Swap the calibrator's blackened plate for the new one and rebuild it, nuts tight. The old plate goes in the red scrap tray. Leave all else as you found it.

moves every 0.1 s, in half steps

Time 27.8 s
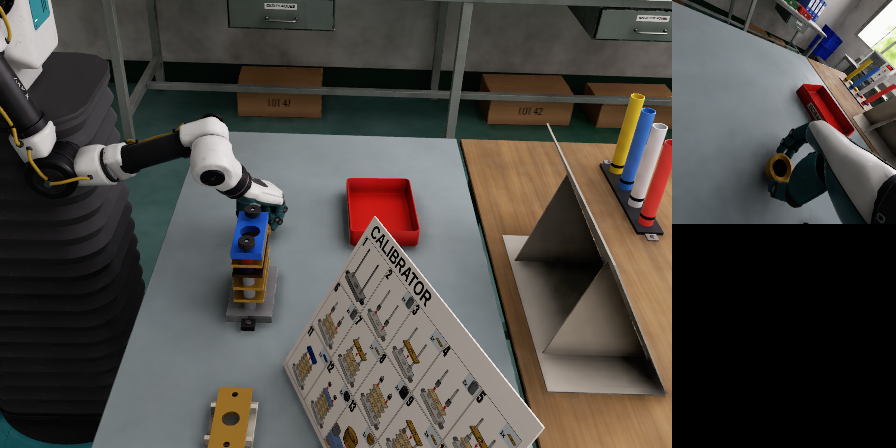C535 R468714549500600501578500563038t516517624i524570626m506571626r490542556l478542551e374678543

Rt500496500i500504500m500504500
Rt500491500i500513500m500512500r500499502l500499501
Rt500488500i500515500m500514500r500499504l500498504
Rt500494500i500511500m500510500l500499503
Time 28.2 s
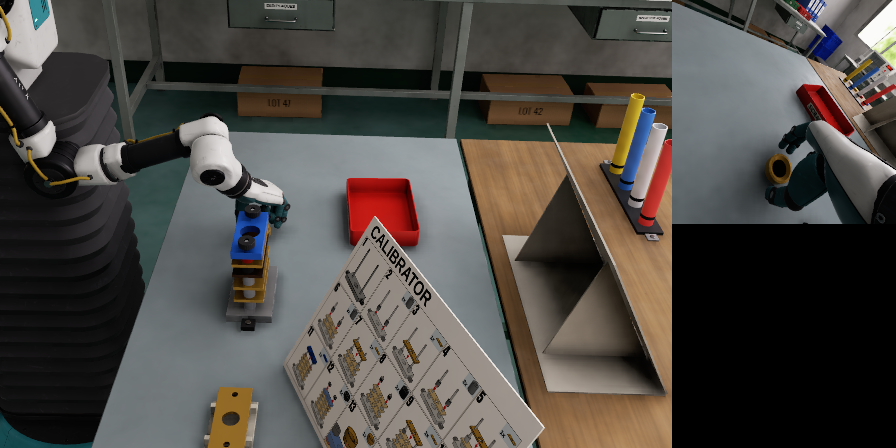C535 R468714549500600501578500563061t515508625i524584626m506584626r490541559l478540554e374678543

Ri500504500r500499506l501498503
Rl501499504
Rr500499505
Rr500500502l500500503
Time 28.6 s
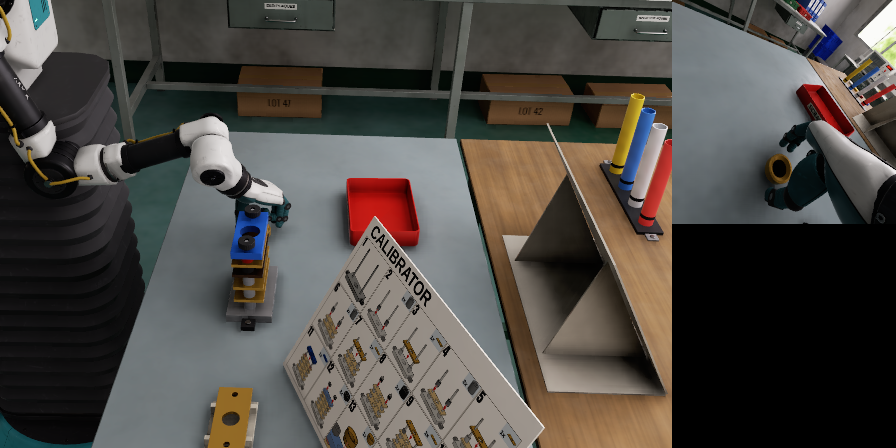C535 R468714549500600501578500563063t515508624i524586626m506586626r491540564l479539558e374678543

Rr500500502
Rl500500501
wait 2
R498488501
R498474501
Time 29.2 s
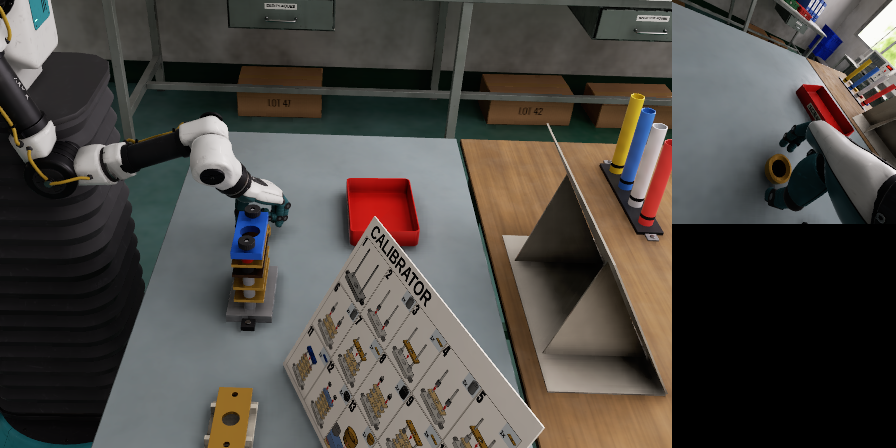C535 R468713549500600501578500563063t515508624i524586626m506586626r490540566l479539559e374678543

R498452501
R498432501
R499414498
R499406494500504500500
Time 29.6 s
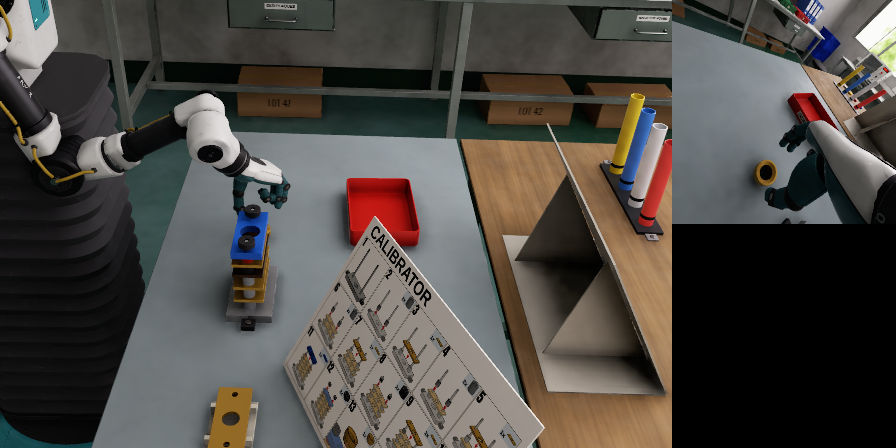C535 R468700548500600501578499563063t515508624i524586626m506586626r490540566l479539559e376677544

R499404482500512500500
R498406473500520500500
R501408462498526501500
R501412458500528500500
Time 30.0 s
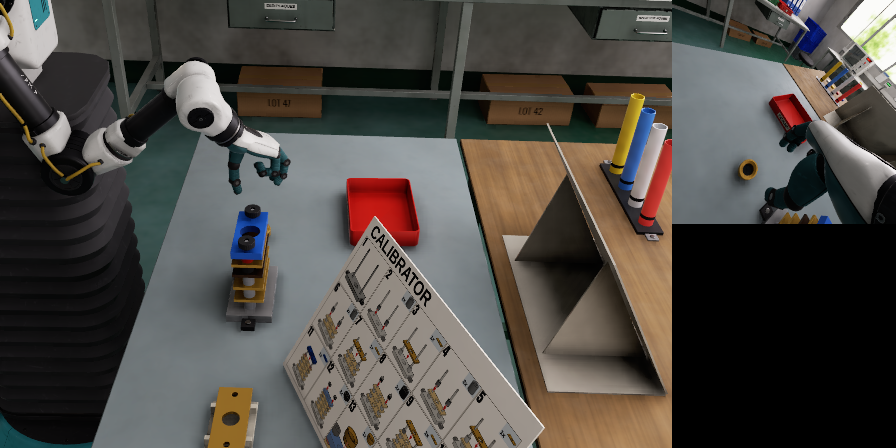C535 R468682542500600500586499551063t515508624i524586626m506586626r490540566l479539559e382675542

R502422455500532500500
R501438453500534500500
R501458458501536502500
R500476465498538501500
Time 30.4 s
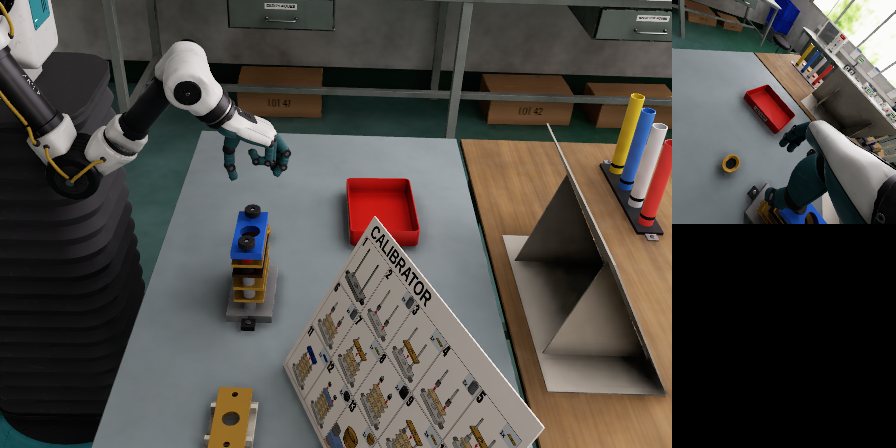C535 R468672533500600501595499530063t515508624i524586626m506586626r490540566l479539559e387674537

R502488471498540501500
R502492471500540500500
R502494468500540500500
R500498465498540501500
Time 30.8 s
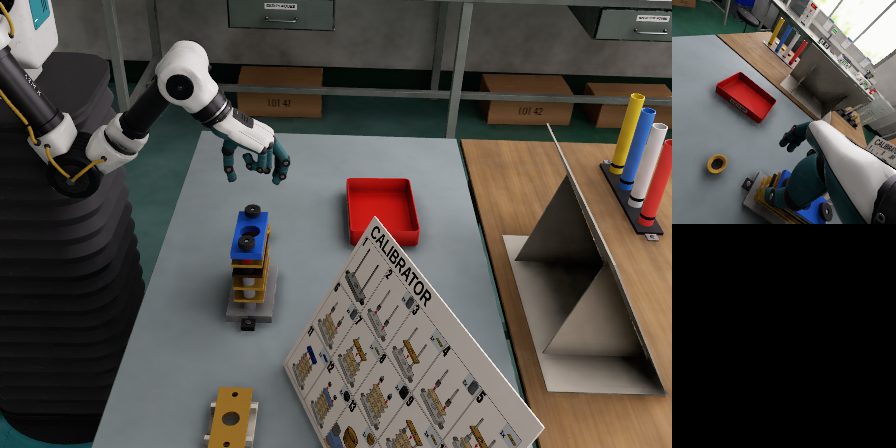C535 R469671528500600501600500507063t515508624i524586626m506586626r490540566l479539559e387674538

R500498465498542501500
R501498467499540498500
R502498464499540498500
R502498464498540501500
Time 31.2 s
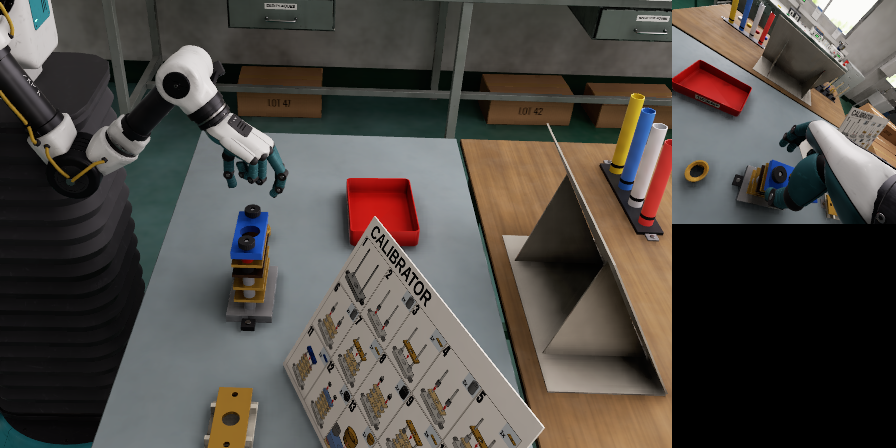C535 R469671519501600501597499476063t515508624i524586626m506586626r490540566l479539559e387674538

R502500471498540501500
R501502481498540501500
R498502492500540500500
R496500498500542500500
